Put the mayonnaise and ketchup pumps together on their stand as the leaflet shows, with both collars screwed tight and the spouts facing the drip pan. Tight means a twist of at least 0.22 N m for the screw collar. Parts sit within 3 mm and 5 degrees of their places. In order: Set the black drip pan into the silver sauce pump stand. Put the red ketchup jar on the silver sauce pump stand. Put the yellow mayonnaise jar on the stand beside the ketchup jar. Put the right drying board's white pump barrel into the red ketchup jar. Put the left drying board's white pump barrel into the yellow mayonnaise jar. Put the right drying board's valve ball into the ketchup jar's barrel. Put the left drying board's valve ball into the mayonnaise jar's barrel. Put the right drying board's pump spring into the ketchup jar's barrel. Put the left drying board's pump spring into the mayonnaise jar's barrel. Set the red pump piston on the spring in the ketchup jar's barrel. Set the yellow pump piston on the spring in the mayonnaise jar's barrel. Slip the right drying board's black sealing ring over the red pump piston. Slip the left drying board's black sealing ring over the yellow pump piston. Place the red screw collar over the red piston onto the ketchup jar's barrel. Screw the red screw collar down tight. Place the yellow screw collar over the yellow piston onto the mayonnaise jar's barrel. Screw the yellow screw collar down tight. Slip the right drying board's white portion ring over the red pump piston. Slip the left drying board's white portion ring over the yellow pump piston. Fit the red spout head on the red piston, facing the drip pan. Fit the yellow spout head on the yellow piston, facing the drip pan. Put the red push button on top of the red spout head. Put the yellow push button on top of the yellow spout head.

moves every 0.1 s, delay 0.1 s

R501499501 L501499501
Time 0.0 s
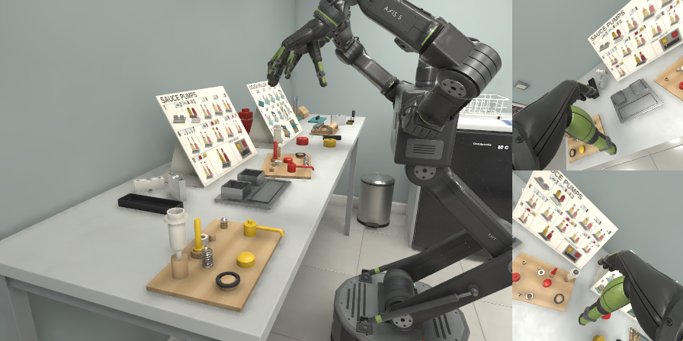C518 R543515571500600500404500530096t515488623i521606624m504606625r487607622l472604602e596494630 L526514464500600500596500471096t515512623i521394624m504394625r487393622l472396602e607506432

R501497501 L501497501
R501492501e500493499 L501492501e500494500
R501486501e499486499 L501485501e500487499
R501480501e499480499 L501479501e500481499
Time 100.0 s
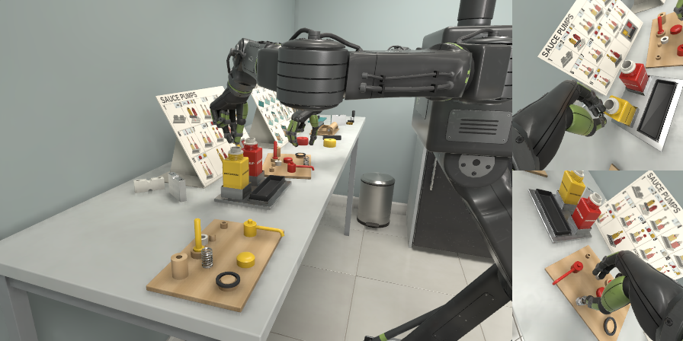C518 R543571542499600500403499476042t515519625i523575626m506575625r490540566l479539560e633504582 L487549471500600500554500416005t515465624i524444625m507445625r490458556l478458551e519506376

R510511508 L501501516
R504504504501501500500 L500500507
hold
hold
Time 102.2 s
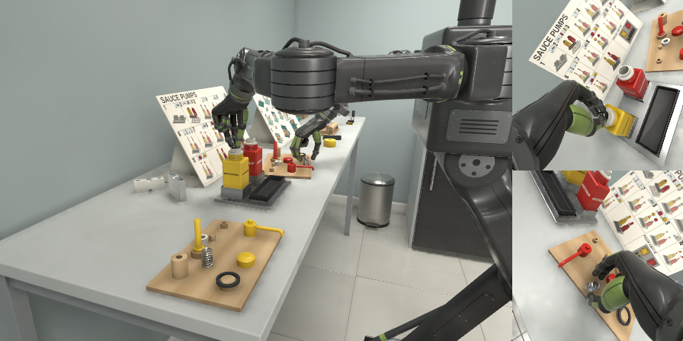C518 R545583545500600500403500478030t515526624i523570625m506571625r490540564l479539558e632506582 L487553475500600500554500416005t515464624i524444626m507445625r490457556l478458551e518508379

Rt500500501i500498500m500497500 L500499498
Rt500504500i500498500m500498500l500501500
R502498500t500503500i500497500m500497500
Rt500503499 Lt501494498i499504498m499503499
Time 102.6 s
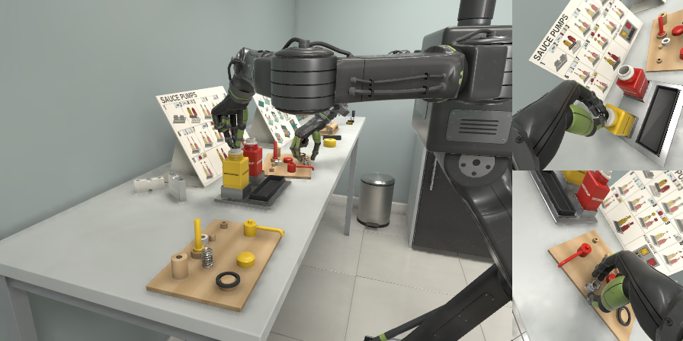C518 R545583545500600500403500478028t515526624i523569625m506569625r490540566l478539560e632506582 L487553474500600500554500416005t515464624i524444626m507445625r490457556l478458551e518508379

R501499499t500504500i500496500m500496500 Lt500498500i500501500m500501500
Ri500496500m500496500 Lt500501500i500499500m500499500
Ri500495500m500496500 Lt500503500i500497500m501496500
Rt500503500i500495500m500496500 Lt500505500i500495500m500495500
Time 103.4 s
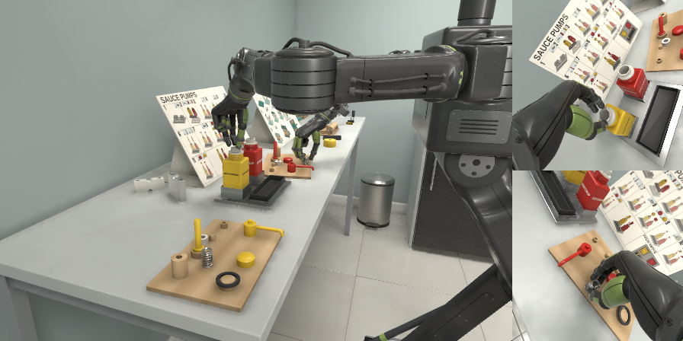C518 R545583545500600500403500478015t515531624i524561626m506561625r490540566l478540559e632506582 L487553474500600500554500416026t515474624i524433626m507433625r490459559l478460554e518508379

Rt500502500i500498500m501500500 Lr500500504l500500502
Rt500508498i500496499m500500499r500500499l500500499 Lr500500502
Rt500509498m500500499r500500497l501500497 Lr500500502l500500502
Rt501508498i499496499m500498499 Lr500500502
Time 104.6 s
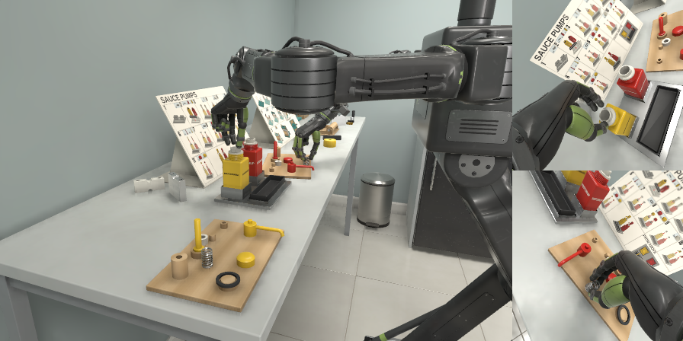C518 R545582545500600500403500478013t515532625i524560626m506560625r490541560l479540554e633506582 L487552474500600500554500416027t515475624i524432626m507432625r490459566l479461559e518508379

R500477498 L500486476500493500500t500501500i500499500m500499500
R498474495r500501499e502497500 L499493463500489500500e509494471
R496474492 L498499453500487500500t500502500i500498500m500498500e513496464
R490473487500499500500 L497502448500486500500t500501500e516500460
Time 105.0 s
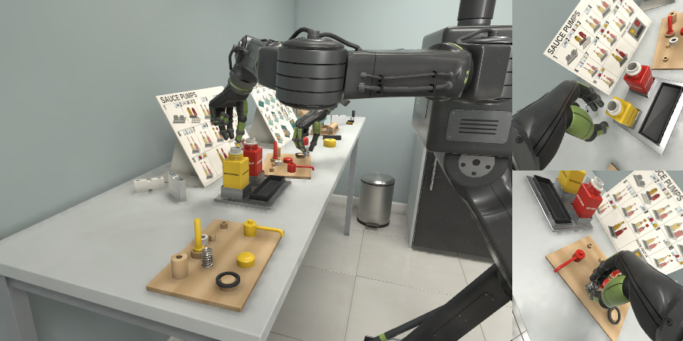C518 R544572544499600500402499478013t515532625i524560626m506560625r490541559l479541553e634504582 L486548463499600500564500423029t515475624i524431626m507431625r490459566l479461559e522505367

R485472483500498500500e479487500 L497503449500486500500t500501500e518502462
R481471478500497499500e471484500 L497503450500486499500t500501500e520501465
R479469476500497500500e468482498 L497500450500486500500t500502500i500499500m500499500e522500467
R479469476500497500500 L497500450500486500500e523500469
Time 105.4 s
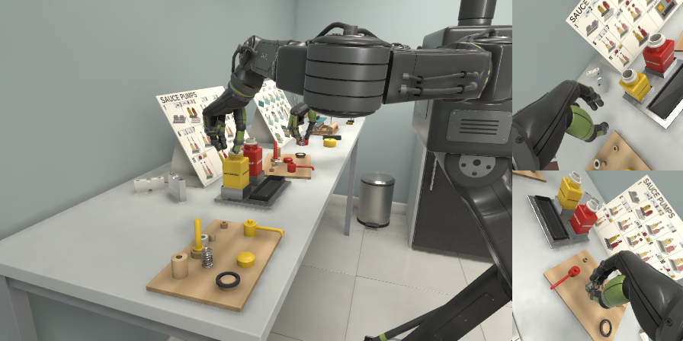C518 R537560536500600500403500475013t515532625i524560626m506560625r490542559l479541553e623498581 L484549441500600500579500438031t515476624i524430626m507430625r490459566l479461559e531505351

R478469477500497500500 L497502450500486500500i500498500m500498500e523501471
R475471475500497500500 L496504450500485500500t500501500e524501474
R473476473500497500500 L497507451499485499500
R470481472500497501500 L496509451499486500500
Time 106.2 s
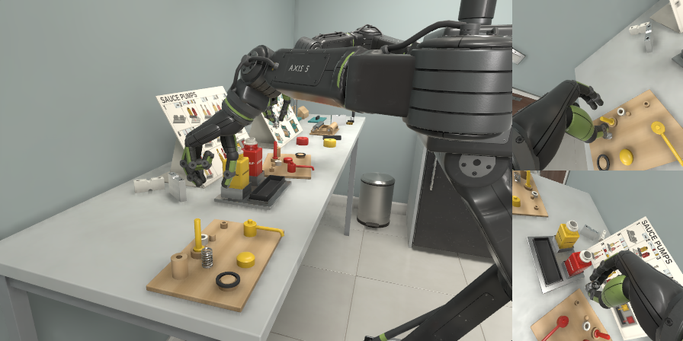C518 R512543514501600500406501466013t515532625i524560626m506560625r490542559l479541553e591486570 L480557399500600500597500477035t515478624i524428626m507428625r490459566l479461559e552507331

R470501474500497501500t502508498i499495498l500500499e466497477 L498525471499491500500
R474501477500497501500t502509498i499494498r500501499e471497478 L499527484499495500500
R479500482t502509497m500497499r500501498l500501498 L500527494
R487503489499499501500t502508498m500498500 L501521500
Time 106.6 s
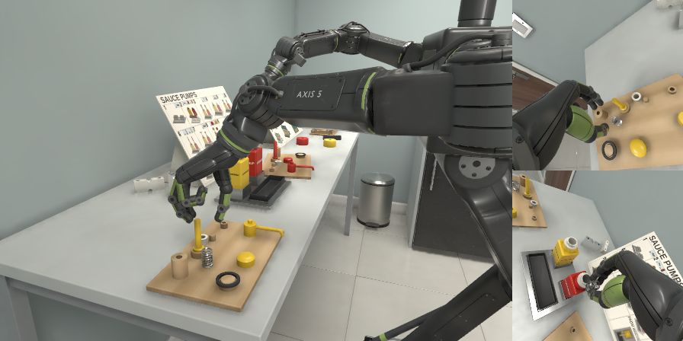C518 R501544504500600500407500462013t515532625i524559626m506560625r490542558l478541553e580485563 L478567388500600500599500487035t515478624i524428626m507428625r490459566l479461559e555509329

R495506496t502506498i499495498 L503515502
R500505500r500500501l501500501 L503507501e498498501
hold
hold
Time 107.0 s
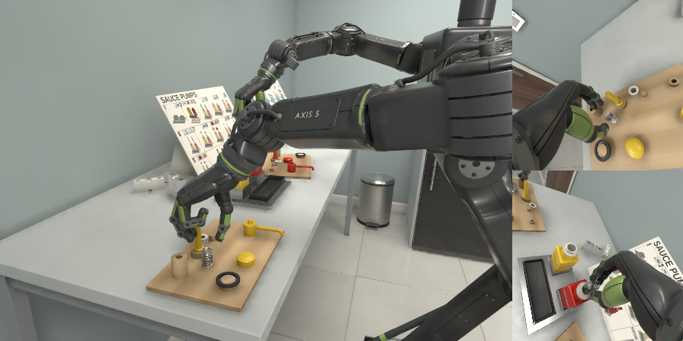C518 R497546501500600500408500461013t516532624i524559625m506560625r490542557l479542552e576486561 L478574388500600500599500487035t515478624i524428626m507428625r490459566l479461559e554509329

hold
hold
hold
R501498502 L501498502
R502498503 L501498503
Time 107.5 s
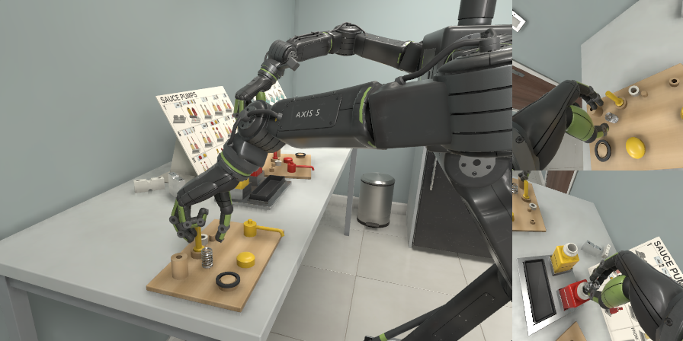C518 R497546501500600500408500461013t516532624i524559625m506560625r490542558l479541553e576486561 L478574388500600500599500487035t515478624i524428626m507428625r490459566l479461559e554509329

hold
hold
hold
R501501501 L502502501
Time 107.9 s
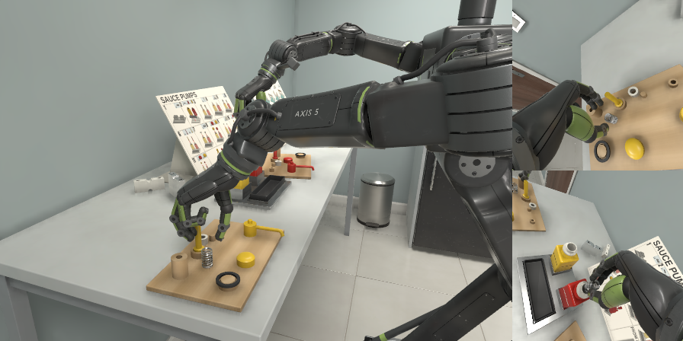C518 R497546501500600500408499461013t516532624i524559625m506560625r490542558l479541553e576486561 L478574388500600500599500487035t515478624i524428626m507428625r490459566l479461559e554509330

R501502501 L502507502
R501503502 L503510502
R501503502 L503511501t500499500i499502500m500501500
R501502502 L502510501i499501500
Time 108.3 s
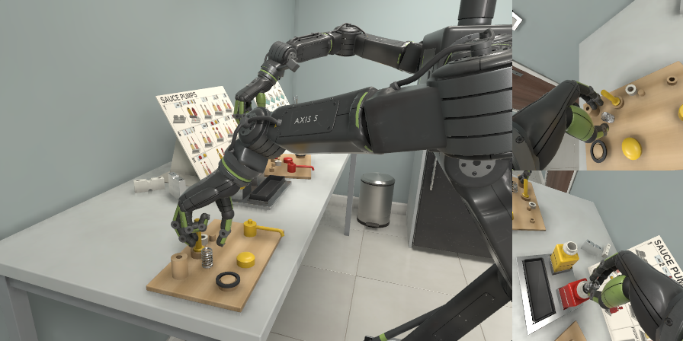C518 R497548502500600500408499461013t516532624i524559625m506560625r490542558l479541553e576487561 L479578389500600500599500487035t515478624i524428626m507428625r490459566l479461559e553510330

R501502501 L502509501i500502500
R501502501 L501508501m500501500
Rt500507499l500499501 L501508501
R501500501
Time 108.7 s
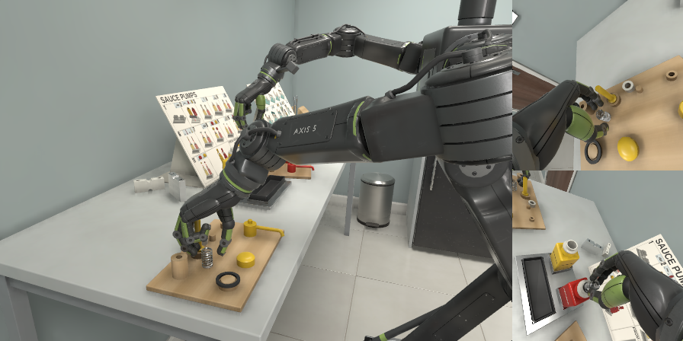C518 R496549502500600500408499461013t516532624i524559625m506560625r490542558l479541553e576488561 L479582389500600500599500487033t515477624i524430626m507429625r490459566l479461559e553512331

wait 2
R502499500
Li500501500
L501499500t500496499i499503499m500502499r500500499
R501500500 Lt500496500i500505500m500505500r499500500
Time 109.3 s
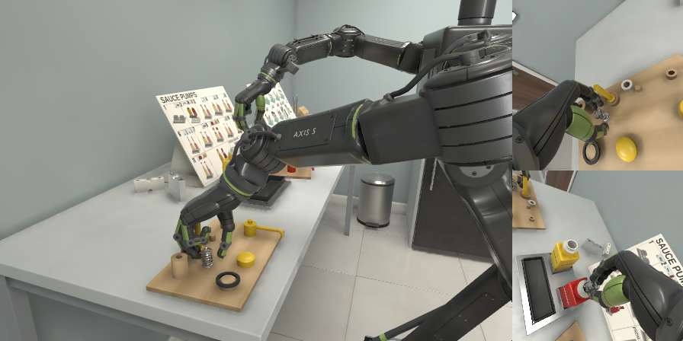C518 R496549502500600500408499461013t515532625i524559625m507560625r490542558l479540553e576488561 L479583389500600500599500487032t515477624i524430626m507429625r490459566l479461559e553512331

R501501500 L502499500t500496500
R501502501 Lt500492500i500504500m500509500
R502503501 Lt500497500i500506500m500505500
R502504501 Lt500497500i500506500m500505500
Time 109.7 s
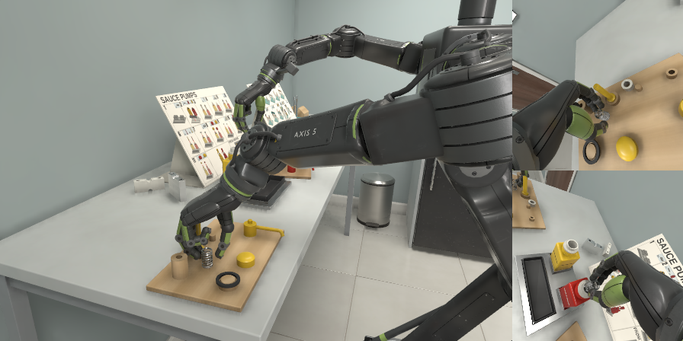C518 R496550502500600500408499461013t515532625i524559625m507560625r490542558l479541553e576488561 L479583389500600500599500487019t515470624i524436625m507437625r490460566l479461559e553512331

R501505501 Lt500497500i500505500m500505500r501500500
R501505501 Li500506500
R501503501 Lt500501500i500502500m499500500
R502502500 Lt500496499i499503499m499501499r500500499
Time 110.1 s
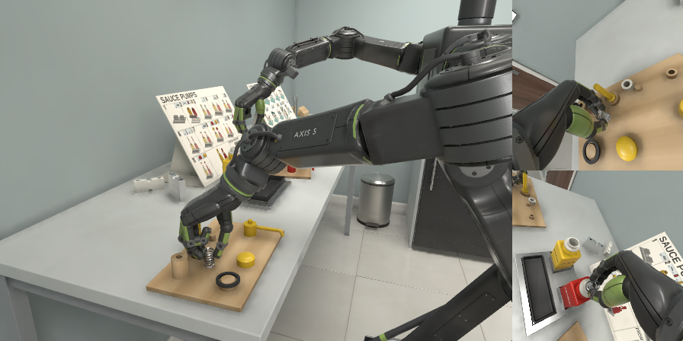C518 R496552502500600500408499461013t515532625i524559625m507560625r490542558l479540553e576489561 L479583389500600500599500487014t515470625i524441626m507441626r490460566l479461559e553512331

Rt502507498i499496499m500498499 Lt501491497i499504498m499503498r500500497l500500498
Lt501492498i499503499l501500497
Lm500503499r500500497
Lt500495499i499504499r500500497l501499497
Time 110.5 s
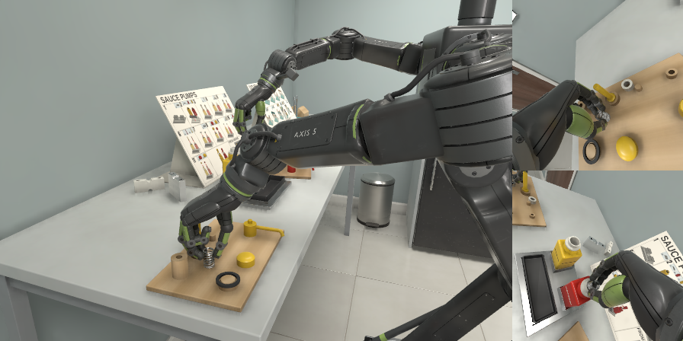C518 R496553502500600500408500461013t516532625i524560626m507560625r490542558l479540553e576490561 L479583389500600500599500487013t515469624i524441626m506441625r490460563l479461557e553512331

Rt501505499i499496499 Lt500494499
Rt500502500i500499500m500499500 L501496500r500500497l500500498
Rt500499500i500501500m500501500 L501494500l500499498
Rt500497500i500503500m500504500 L501491500t501493498r499499498
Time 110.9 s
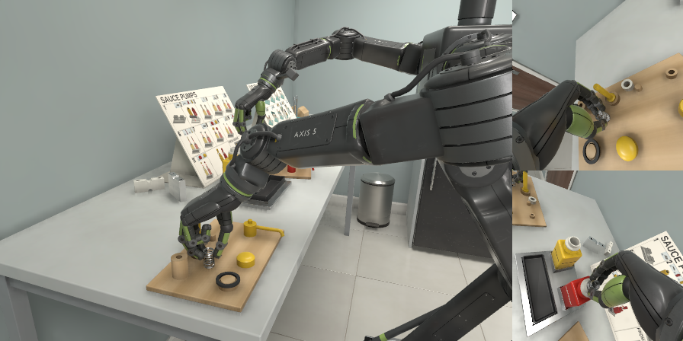C518 R496553502500600500408499461014t516531625i525560626m507560626r490542558l479540553e576490561 L479582388500600500599500487013t515469624i524441626m506441625r491460560l479461555e553511330

Rt500495500i500505500m500506500 L501488501
R502498501t500489500i500512500m500511500r500498503l500499502 L501484501m500503499r499499498l500499499
R502497501t499492500i499509500r500498504l501498503 L502481500i499505498r500499498
R501494501t499496500m500505500r500499503 L502480500
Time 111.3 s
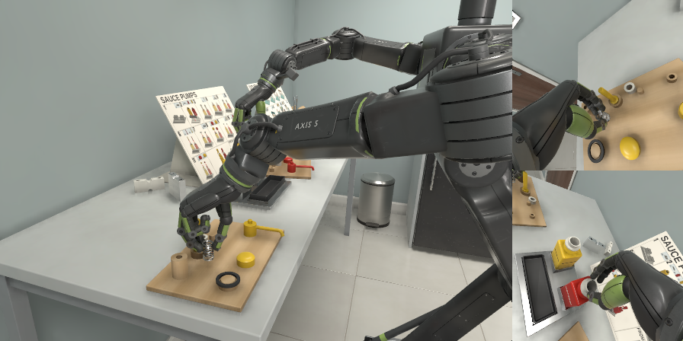C518 R496552502500600500408499461030t516524625i525569626m507569625r490541560l479540554e576489561 L479577389500600500599500487013t515469624i524441626m506441625r490459558l479459553e554510330

R501493500r500500502l501499503 L502481501t501493498r500499499l500500499
R501495500r500500502l500500502 L501489501t501492498
L501495501
Rr500500502l500500501 Lm500504499r500499499
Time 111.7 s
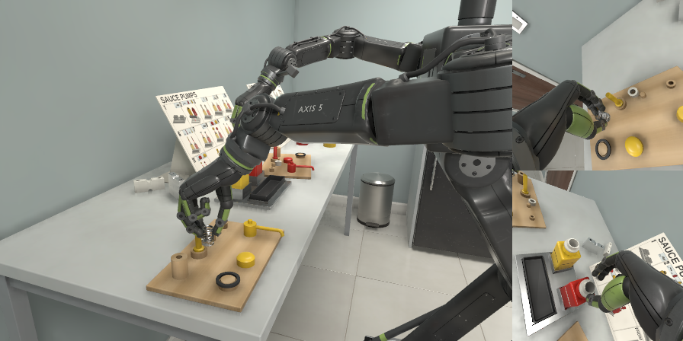C518 R496551501500600500408499461034t515522625i524572626m507571625r490541563l479538558e576489561 L479572388500600500599500487013t515469624i524442625m506441625r490458557l478459552e555509329

Rr500500502l500500501
R502498501l500500501 L501498500t501491498l500499499
R502495501r500500502 L501493500
R502491502l500501501 L501485501
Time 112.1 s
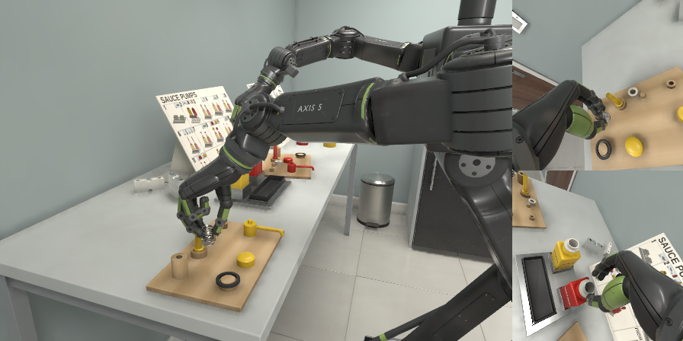C518 R496550502500600500408500461034t515522625i524572626m507571625r490541565l479538559e576489561 L479571388500600500599500487012t515469624i524442625m506441625r490457556l478458551e555509329

R504489506 L502476502
R507490511i500499500 L503470503
R510496519 L504467512500503500500
R512501527e517502513 L504468523500507500500
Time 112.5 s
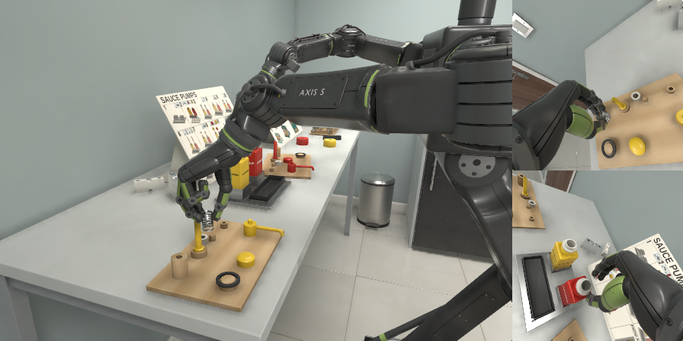C518 R498547505499600500408499461034t515522625i524571626m507571625r490541566l479539560e580488564 L479561389500600500599500487012t515469624i524442625m506441626r490457556l478458551e555507329

R514504533e521503515 L505473536500511500500e482495511
R514504535t500501500m500499500 L506478545500513500500e477494515
R514503534 L506482547500514500500
R515504534 L506484547500515500500
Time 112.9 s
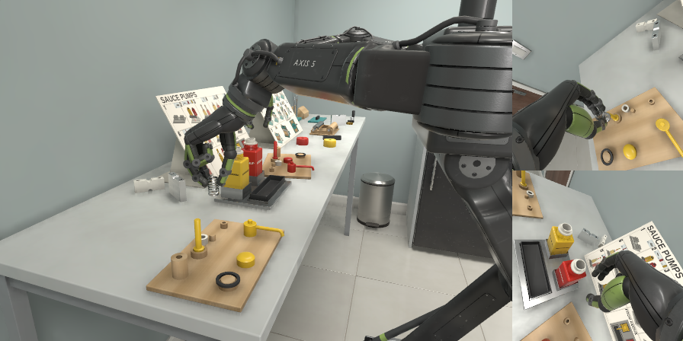C518 R503548517499600500408499461034t515522625i524571626m507571625r490541566l479539560e587489569 L481551403500600500596500473012t515469624i524442625m506441626r490457556l478458551e549506333

R516504533 L507485547500514500500
R516504533i500499500 L507486547500514500500
R515506533 L505489547500515500500
R515509533501500499500e512507505 L503492548501514500500e475495529
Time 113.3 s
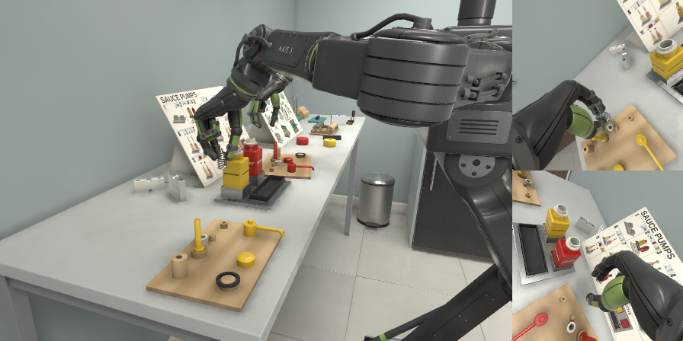C518 R510551533499600499408499461032t515523625i524570626m507570625r490541566l479539560e601494577 L484545425500600499587500451012t515469624i524442625m506441626r490457556l478458551e535504345

R513510532 L503494548501513500500
R512510532 L504496547500513500500
R511512531 L504499548500514501500
R510513530 L504502549501514501500
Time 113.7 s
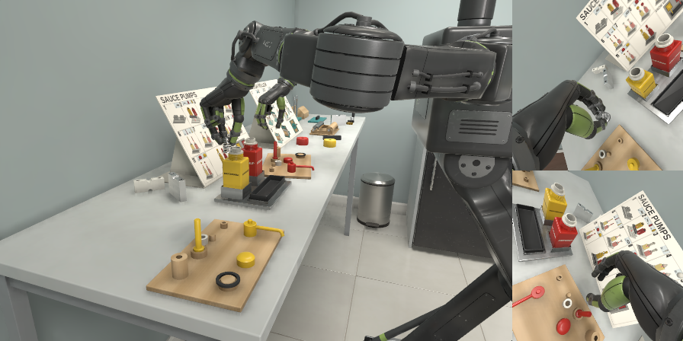C518 R515556547500600500408500461032t515523625i524570626m507570625r490541566l479539560e609498579 L485543446500600499575499434012t515469624i524442625m506441626r490457556l478458551e526503359

R508512525 L505502549501513500500e482500538
R507511519 L505500547501512500500e484498540
R505512511 L504499541501511500500
R504514505500500500500 L504501533500510500500
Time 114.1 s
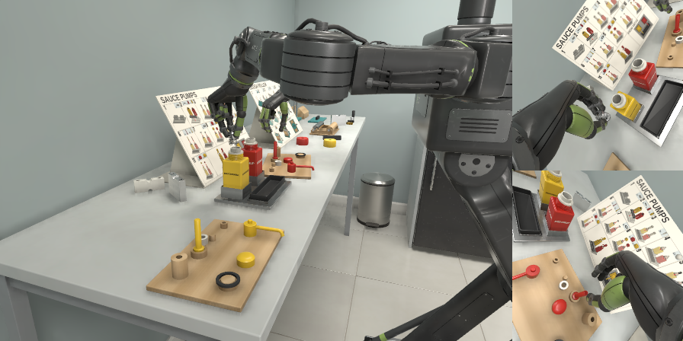C518 R518561557500600500408500461032t515523625i524570626m507570625r490541566l479539560e613501580 L486544467500600500561500421012t515469624i524442625m506441626r490457556l478458551e519503375

R502510500 L503503521501506501500
R501507498 L502506509501503501500
R501503498 L501505501
hold
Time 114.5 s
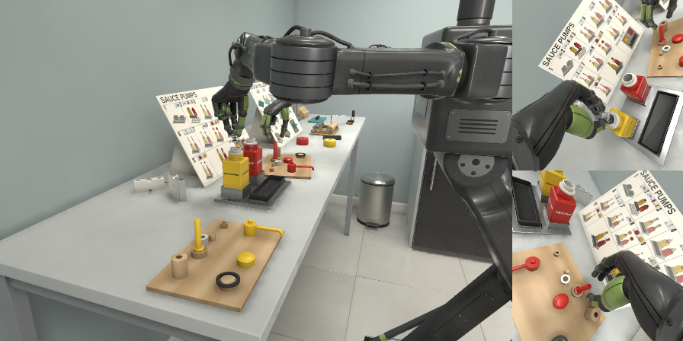C518 R518566558500600500408500461032t515523625i524570626m507570625r490541566l479539560e613502581 L487546475500600500554500416012t515469624i524442625m506441626r490457556l478458551e518504380

hold
hold
hold
hold
R500499497
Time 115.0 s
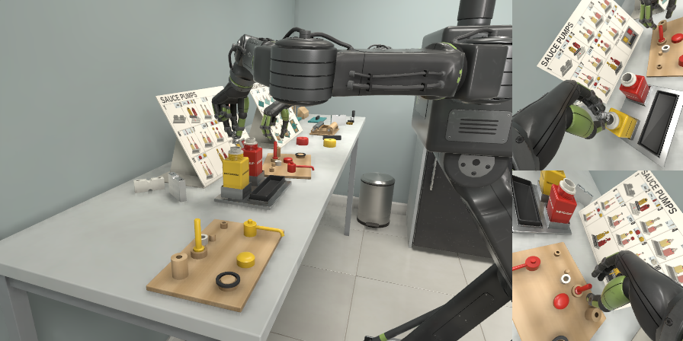C518 R518566558500600500408500461032t515523625i524570626m507570625r490541566l479539560e613502581 L487546475500600500554500416012t515469624i524442625m506441626r490457556l478458551e518505380

R500499496 L500499497
hold
hold
hold
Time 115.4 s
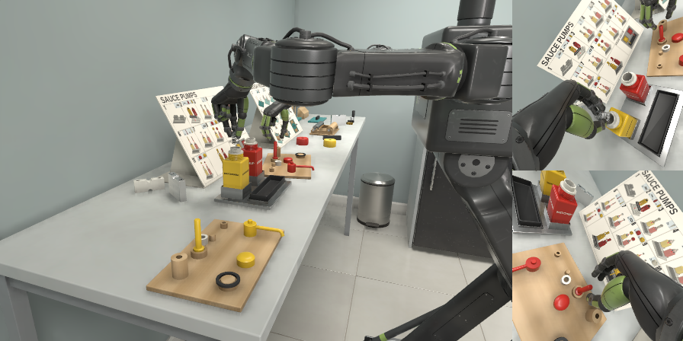C518 R518566557500600500408500461032t515523625i524570626m507570625r490541566l479539560e613502580 L487547475500600500554500416012t515469624i524442625m506441626r490457556l478458551e518505380

R500500499 L501501498t500492498i499504499m500505498r500500499
R500502499 L501503497
R500504499 L501504497
R501505499t500501500m500499500 L500504497
R501506499 L501504498
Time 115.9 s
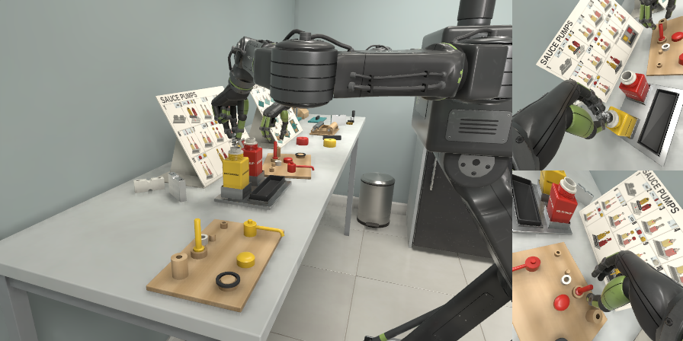C518 R518568557500600500408500461032t515523625i524570626m507570625r490541566l479539560e612503580 L487548475500600500554500416012t515469624i524441626m506441625r490457556l478458551e518506379

R501505499t500502500i500499500m500498500 L501504498
R501505499 L501504498
R501505499t500502500i500498500 L501504498
R500505499m500499500 L501504498
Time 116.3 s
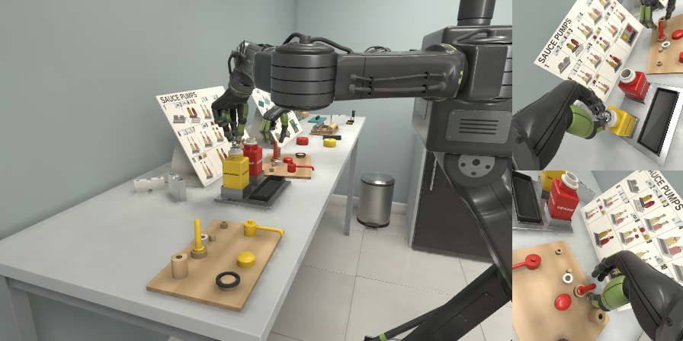C518 R518571557500600500408500461029t515525625i523569626m507569625r490541566l479539560e612504580 L487550474500600500554500416012t515469624i524441626m506441625r490457556l478458551e518507379

R500504498 L501504498
R501503498 L501504498
R501502498 L501504499
hold
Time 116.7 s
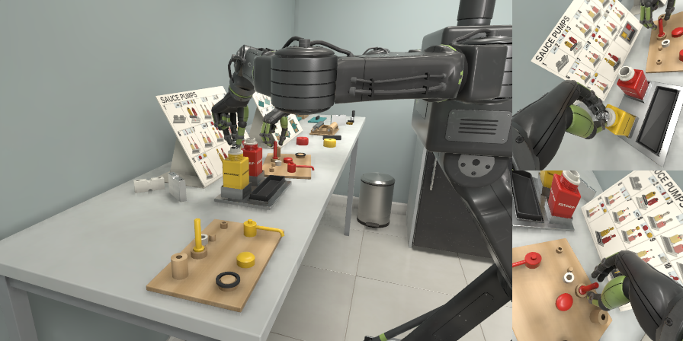C518 R518573557500600500408500461027t515526625i523568626m507568625r490541566l479539560e611504580 L487552474500600500554500416012t515469624i524441626m506441625r490457556l478458551e518508379

hold
hold
R501499499t500504499i500497500m500499500 Lt500496499i500502499m500502499
Rt500509498i500495499m500497499r500500498l500500499 Lt500499500i500501500m500501500
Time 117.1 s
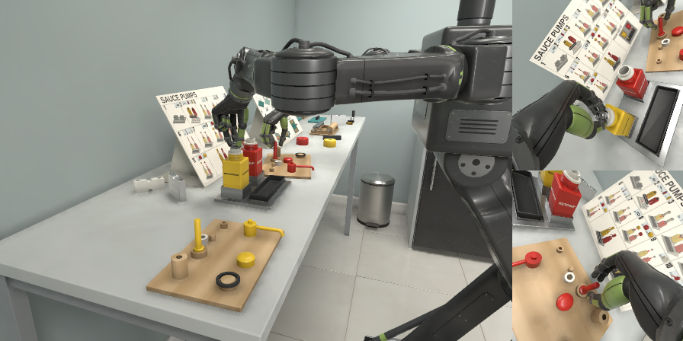C518 R518573557500600500408500461026t515526625i523567626m507568625r490541566l479539560e611504580 L487553474500600500554500416012t515469624i524441626m506441626r490457556l478458551e518508379

Rt500506500i500493500m500495500r499500500l500499500 Lt500502500i500498500m500498500
Ri500494500m500495500 Lt500504500i500496500m500496500
R501499499t500502500i500495500m500496500r500500501l500500501 Lt500510500i500487500m500487500r500501502l500501501
Rt500503500m500495500 Lt500510500i500486500m500487500r500503503l501503503
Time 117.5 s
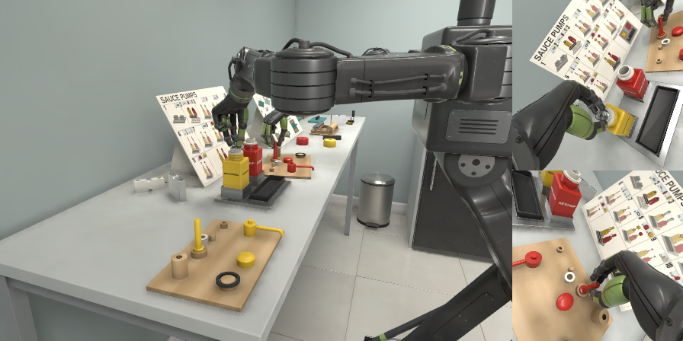C518 R518574557500600500408500461014t515532625i524560626m507562625r490540566l479539560e611504580 L487553474500600500554500416022t515473624i524436626m506436626r490457556l478458551e518508379

Rt500505498i500497499m500498499l500500499 Lt500505500i500491500m500492500r500502506l500501504
Rt500502500i500499500m500497500l501500500 Li500498500r500501504l501501503
Rt500503499i500498499r500500499l500500499 Lr500500503l501501506
Rt500506498i499496499m500497499r500500497l500501498 Lt500499500r500500502
